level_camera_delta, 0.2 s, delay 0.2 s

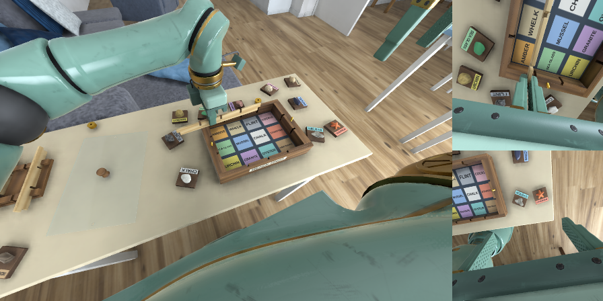R 337 144 311, 0 100 0, 92 0 40, 110. L -42 324 291, -1 100 0, 40 1 -92, 4. Base. Camera 1228, 0 86 50, 100 0 0

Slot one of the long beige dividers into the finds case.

R499499499500500500500 L499500499500500500496 B492444473
